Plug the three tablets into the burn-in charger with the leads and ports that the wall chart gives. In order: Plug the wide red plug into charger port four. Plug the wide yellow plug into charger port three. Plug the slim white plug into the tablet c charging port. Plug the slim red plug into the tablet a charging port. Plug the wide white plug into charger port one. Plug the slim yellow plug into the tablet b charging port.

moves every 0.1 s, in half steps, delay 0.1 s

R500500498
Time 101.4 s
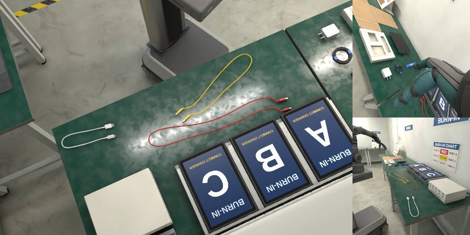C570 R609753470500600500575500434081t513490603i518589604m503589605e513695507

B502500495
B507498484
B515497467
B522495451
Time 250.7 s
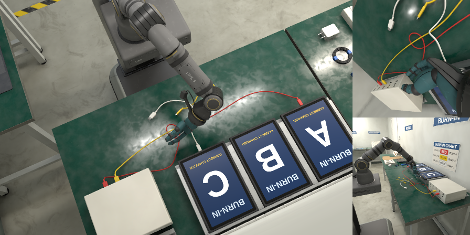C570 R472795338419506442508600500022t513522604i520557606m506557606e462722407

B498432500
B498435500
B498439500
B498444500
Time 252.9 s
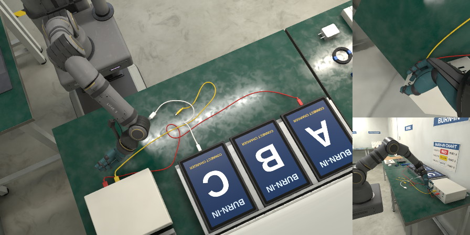C570 R420795318419506442508600500037t512508606i518573607m504541590e410722386

Rt501486497i496511497m501498482
Rm501499492
Rm500500496
hold
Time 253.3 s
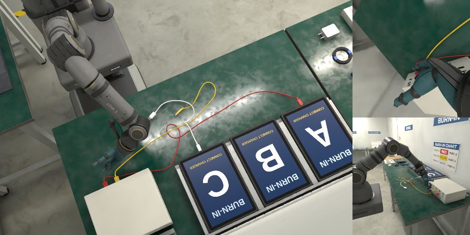C570 R420795318419506442508600500059t513490603i513589604m505536565e410722386

hold
Rm500500499
hold
R502500504496502496500t500508501i500491500
R509500515485504487500t500512496i500485492
R517500523475508477500t500516490i500484489
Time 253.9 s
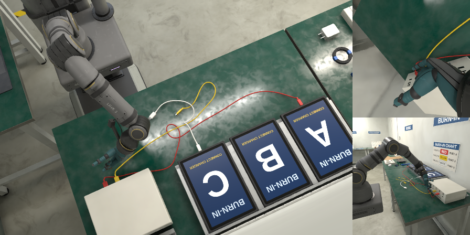C570 R420795318418507443510600498049t513496604i513580604m505536563e410721387

R522498531468510470500t500513487i500488488
R524498535466512464500t500510490i500490493
R526496537464512460500t500511494i500490497
R528496542466512458500t501511498i501491499
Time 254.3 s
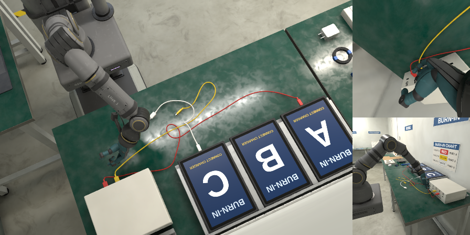C570 R424795323417511446525595480027t513511591i513565592m505536563e410717391

R530498544468510456500t501506499i501495500
R532498546470510454500t500502500i500497500
R534498548472510452500i500499500
R535498552477510451500
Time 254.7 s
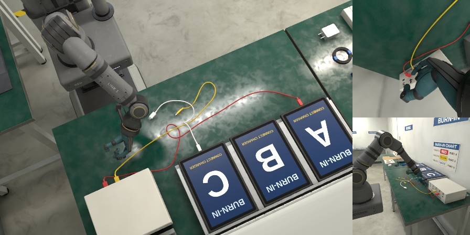C570 R429795330417521447544582464018t514517591i514559592m505536563e409711397

R537500554479510451500t500502500
R537502556483510449500t500502499i500497499m500500499
R537502556485510447500t500501500i500499500m500501500
R537504558489510447500t500501500i500501500m500501500
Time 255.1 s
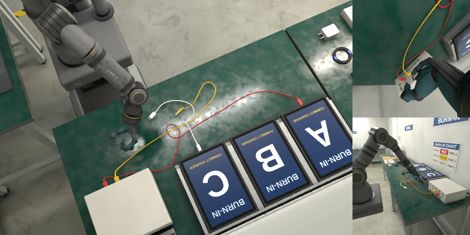C570 R435796338422536448561564453015t514519590i514558591m505537562e407706403

R537506560491510445500i500501500m500500501
R539508560495510446500i500501500
R539510560497510446500
R539512560501510446500
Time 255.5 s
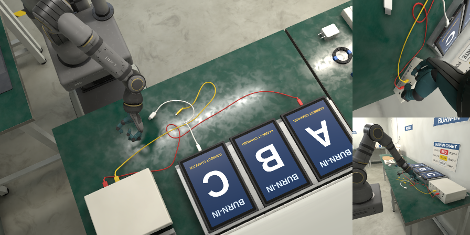C570 R441797347432554450573543448016t514520591i514559591m505537563e405702409

R537516560503510446500
R537520560507512446500
R537524560511512447500m500500499
R537526558515512447500
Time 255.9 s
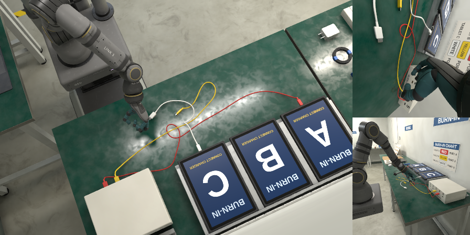C570 R447800356447572455579523444016t514520591i514559591m505537563e403700413

R535528556519512449500
R533530552523512449500
R530532548527512451500
R526536543529512453500
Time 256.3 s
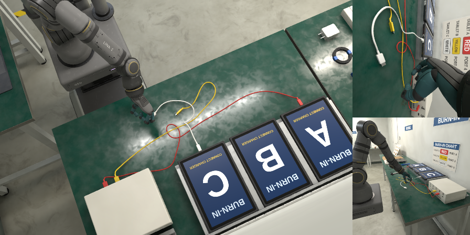C570 R453805364465587465580508441016t514520591i514559591m505537562e402699415

R524538537532514456500
R520544533532514462500
R517552527530512468500
R513550523521508477500
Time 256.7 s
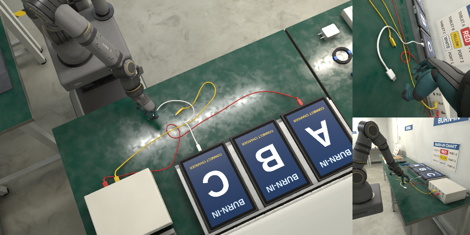C570 R457812370483597481577501436016t514520591i514559591m505537562e402701411

R507538514
R504520508506502492500
R502508502
hold
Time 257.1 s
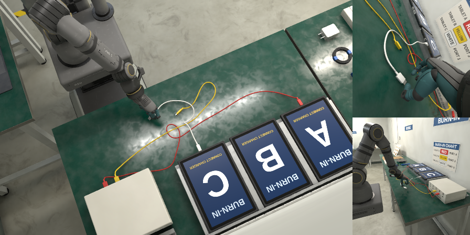C570 R458816372488598487576500435016t514520591i514559591m505537562e403703407

hold
hold
R512512507
R519524513502502500500
R521536513
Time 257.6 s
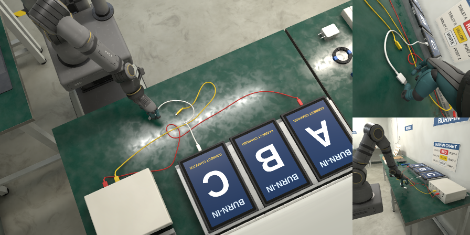C570 R459817373489598487576500435016t514520591i514559591m505537562e404704405

R516538509
R508532502
R502526502
R500516500
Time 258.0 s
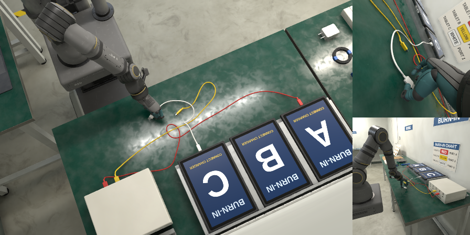C570 R461822374488599488575501434016t514520591i514559591m505537562e407708401

R498510500
hold
hold
hold
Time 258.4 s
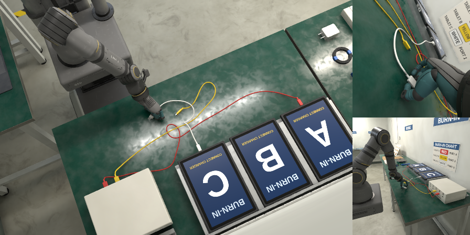C570 R461824374488599488575501434016t514520591i514559591m505537562e407709399

Rt501503500i500498501
Rt501505500i500496501
hold
Ri501495500
Rt500502500i500495500
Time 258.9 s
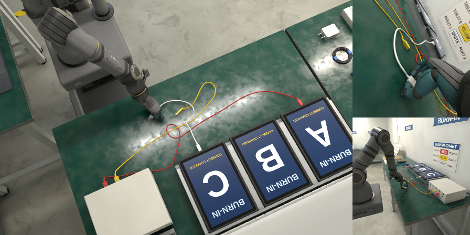C570 R461824374489599488575501434010t514524591i514556592m505537562e407709399

Ri501495500
Rt500502500i500495501
Rt500502500i500495501
Rt500499499i500499500
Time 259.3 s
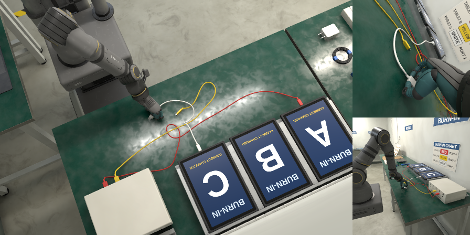C570 R461824374489599488575500434006t514525591i515551592m505537562e407709399

R498504500t500502498i500498498m500500498
Rm500500497
Rt501504499i501496499
Rm500500497
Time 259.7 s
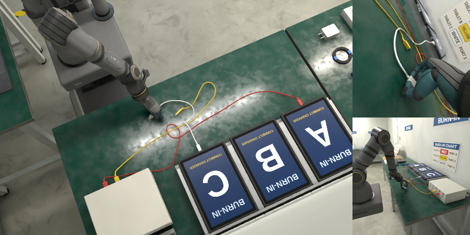C570 R461824374488599488575501434006t514525590i515551591m505537560e407709399

Rm500500497
hold
Rt500504499m500500497
hold
R500500500i500496498m500500498
R500494500t500505498i500495498m500501498
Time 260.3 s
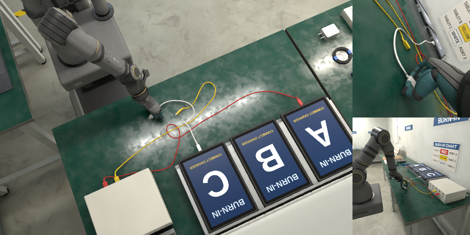C570 R461824374489599488575501434005t515526590i515551591m505537555e407709399

R500486500
R500478500i501495498
R500472500t501503499i501496499m500500499
R500466500t500502500i500497499m500500501
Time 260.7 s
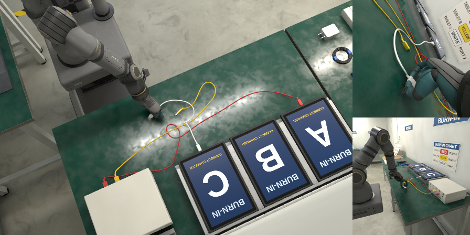C570 R461822374488599488575501434006t515526590i515551591m505538554e407707401

R500460500
R500452500m500499503
R500448500
R500458500
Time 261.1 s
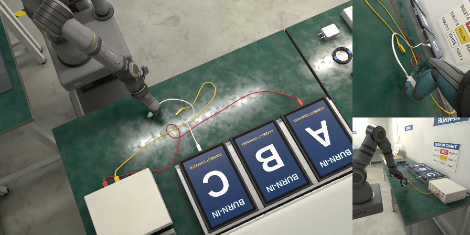C570 R461816374488599488575501434006t515525591i515551592m505537555e404703407

hold
hold
hold
R498498498
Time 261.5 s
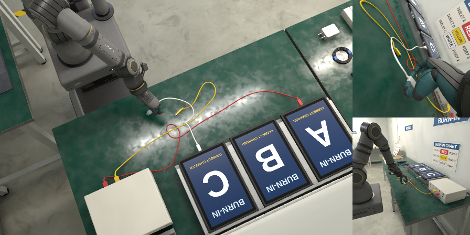C570 R461812375488599488575501434006t515525591i515551592m505537556e403701410

hold
R498494496500498500500t501503498i501496498m500500501
R495476490502488498500t501506497i501494496
R491452479506478498500t501509496i502491495m500501499
R486436465508466496500m500500498
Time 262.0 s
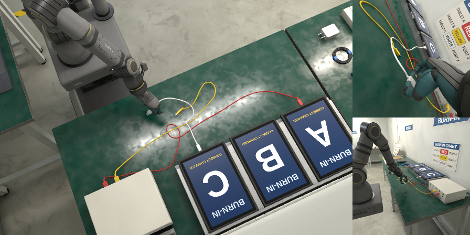C570 R461811374489599488577501436005t515526590i515550591m505537557e401700412

R482430455510458497500
R479434447508452494500m500500498
R477440445506448494500t500510496i501491495
R475448443504448494500t501512495i502489494m500501498
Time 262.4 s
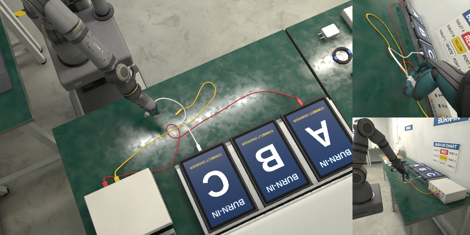C570 R459801368493599491588502453005t515526590i516550591m505537554e396697417

R477458445502448494500t501510496i502491495
R477470447500448496500t501512495i502489494
R477480447496448496500t501513494i500487492
R477492445494448498500t502515493i501486491
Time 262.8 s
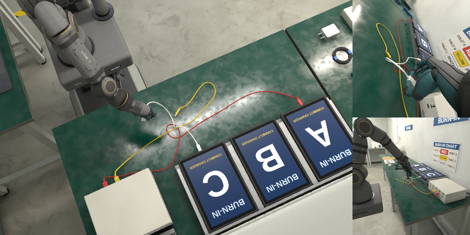C570 R456795360498600490598500478005t515526590i517550592m505538553e394698414

R477502443494448498500t502517491i501484489
R475512437492448500500t503518490i501483488
R476522429492448500500
R474534419492448500500
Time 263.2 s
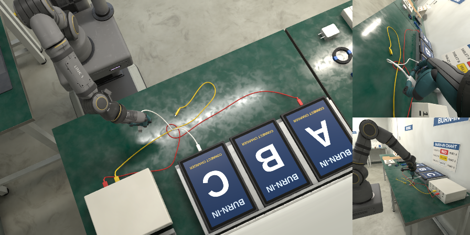C570 R453795351502599487600499505005t514526591i516550592m505538553e393702404

R475546411492450502500
R475558401492452502500
R479568397492458502500
R489574401494470502500
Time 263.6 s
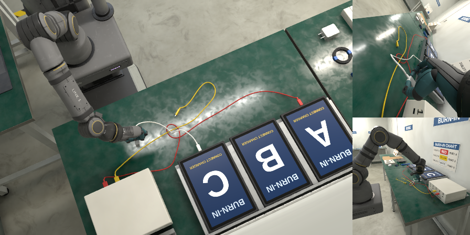C570 R449802338505599484595500531005t515526591i516550591m505538553e394712390

R496574416
R501554442
R502532468
hold
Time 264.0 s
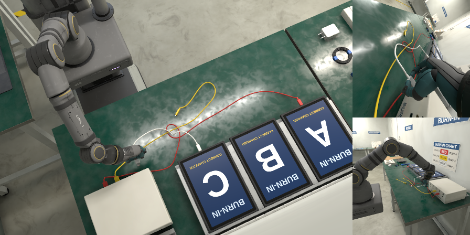C570 R449812326506598483591501541005t516526591i516550591m505538553e396724380

Rt501517491i503484490
Rt501513494i502488493m500500499
R500500500t500508496i501491495
R500500500500498500500
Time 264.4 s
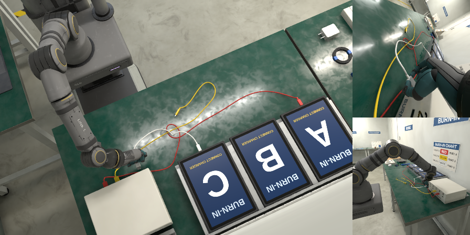C570 R449813325506598482591501540005t516526591i515550592m505538552e396724380

R502502492502490500500
R507504484502482500500t500509496e523532485
R509506480502482500500e525534485
R509504482
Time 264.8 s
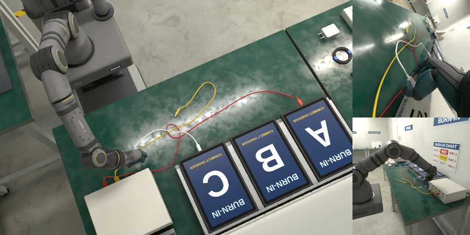C570 R449813324507598483589501545005t515526591i515550592m505538552e398728379

hold
R502500494
hold
hold
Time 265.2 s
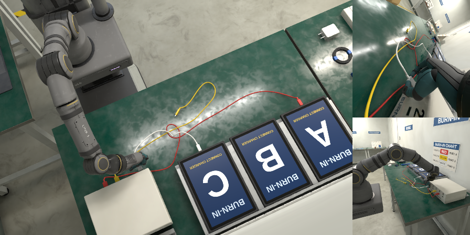C570 R450814322508598484588501548005t515526591i515550592m505538552e400729378

hold
R498498498504500494500
R498498496509500490500
R498498492509502490500
R503500490
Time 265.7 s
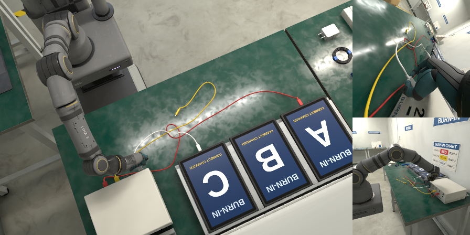C570 R450813322511599487588497548005t515526591i515550592m505538552e399731377

hold
R502500494
Rt500511495i502490494m500500501
Rt500513494i503488493
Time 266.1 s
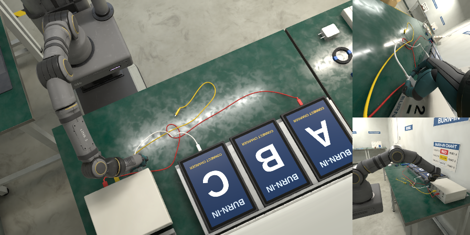C570 R451814321512599488588495548005t516526591i515550591m505538552e399732376

Rt500515493i503486491
Rt500516492i503485490
Rt501518490i504484489
R502500498t501519489i504483488
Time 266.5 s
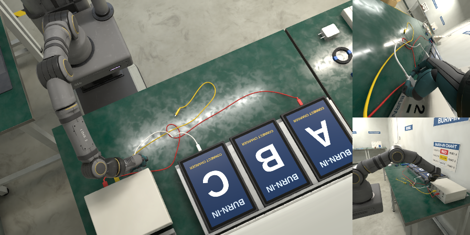C570 R450814321512599488588495547005t516526591i516550591m505538553e399732376

R502498492
R505498484
R507498476
R510498468500500500500
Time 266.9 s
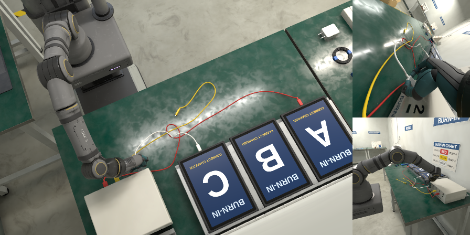C570 R451813320512599488588495548005t518526591i515550591m505538553e399734376

R510498470
hold
Rt497516491
hold
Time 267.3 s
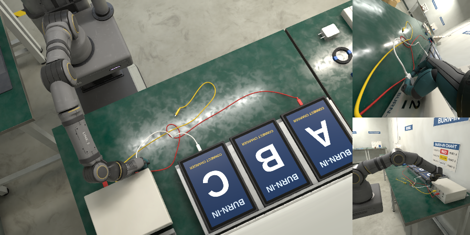C570 R452813318512599489588495548004t519528590i515550591m505538553e400737375

hold
hold
R498500498
R496500504t498512494i503486491
R496500506t499504498i501495497
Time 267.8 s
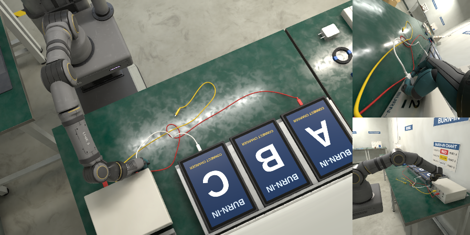C570 R452813318512599488588495548004t519528590i515550591m505538553e400736375

R496500506t500499500i500501500
hold
Rt501498500i500502500
Rt501498500i500502500
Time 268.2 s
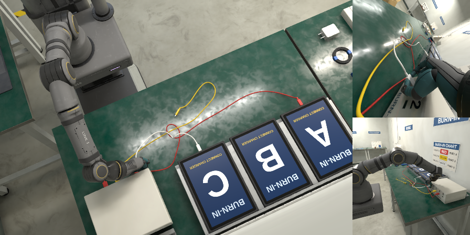C570 R452813319512599488588495548007t518525590i515552592m505538553e400735375

Rt499495500i499505500m500500501
Rt497495501i499505500m500499505
Rt496498501m500500505
Rt497500500m500500505
R498496500m500500505
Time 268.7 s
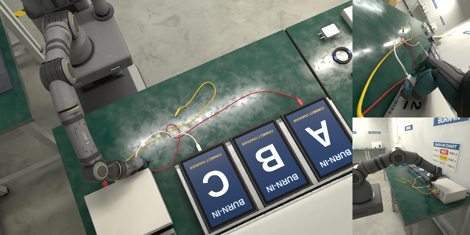C570 R452813319512599488588495548014t516521591i514557592m505537557e400735375

R496480506
R491462510m500499503
R487444515
R485434519m500500501
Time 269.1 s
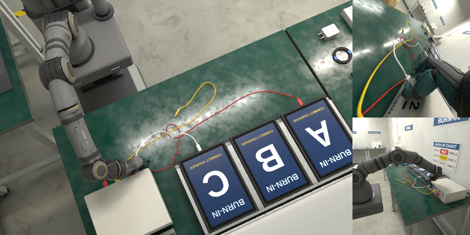C570 R451811319512599488588495548013t515522590i514557592m505536562e399732377

R485424523
R487416525
R487410527e482440537
R489410527
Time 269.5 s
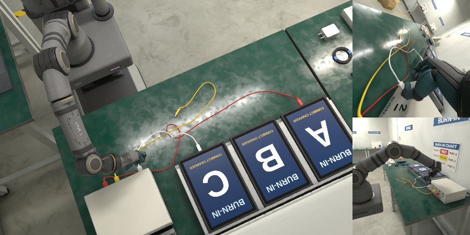C570 R449800323512598488588495548013t515522590i514557592m505537562e397723381

R491432522
hold
R498482506
hold
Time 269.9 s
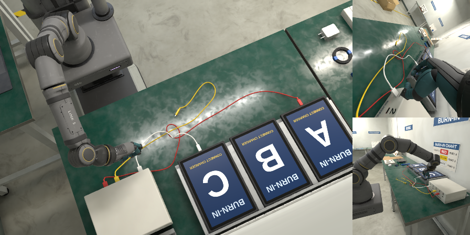C570 R448790326512599488588495548013t515522590i514557592m505537562e396717385

hold
hold
hold
B500503500
B500510500
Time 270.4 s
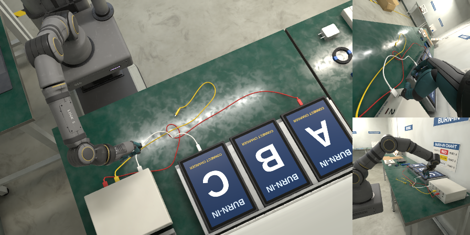C570 R448789326512599488588495548013t515522590i514557592m505537562e396717385

B501518500
B501525500
B502532500
B502540500
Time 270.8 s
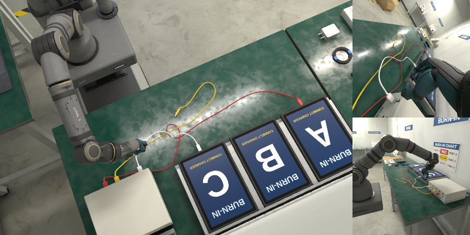C570 R455789329512599488588495548013t515522590i514557592m505537562e404717388

B502547500
B502553500
B502558500
B503563500
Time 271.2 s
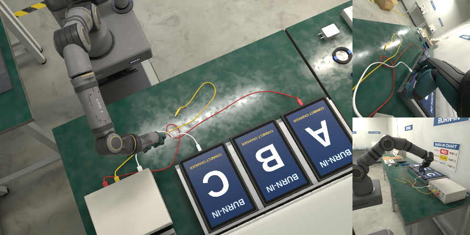C570 R472789336512599488588495548013t515522590i514557592m505537562e423717396

B503567501
B503571501
B503574500
B503577500
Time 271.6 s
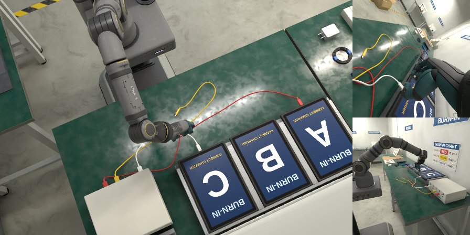C570 R498789345512599488588495548013t515522590i514557592m505537562e450717406

B503578500
B503579500
B504579500
B503578500
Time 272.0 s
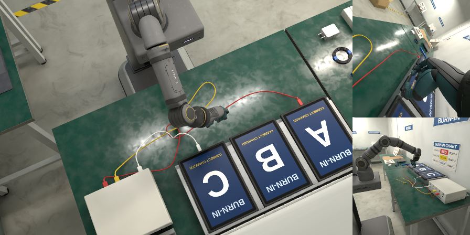C570 R527789357512599488588495548013t515522590i514557592m505537562e479717417

B503577501
B503574500
B503571500
B503567500
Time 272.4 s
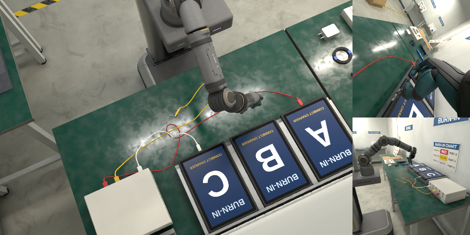C570 R556789368512599488588495548013t515522590i514557592m505537562e507717428

B503564501
B503559500
B502553500
B502546500
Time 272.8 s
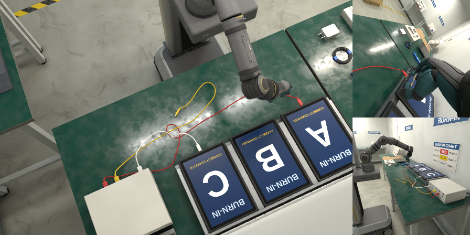C570 R579789377512599488588495548013t515522590i514557592m505537562e529717437

B502539500
B501533500
B501526500
B501518500
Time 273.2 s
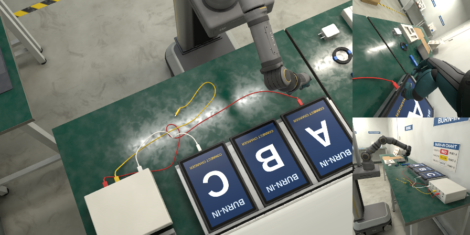C570 R593789382512599488588495548013t515522590i514557592m505537562e542717442

B501510500
hold
hold
hold
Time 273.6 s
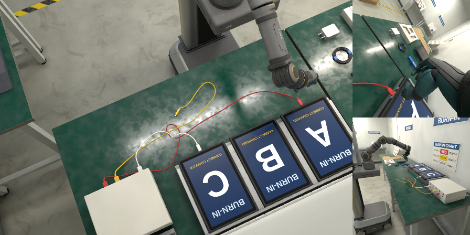C570 R597789384512599488588495548013t515522590i514557592m505537562e544717443

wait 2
Rt500500501i500501501
Rt500495506i500506507m499500508
Rt500485513i501518513m499509526
Rt500474513i503526512m499534540
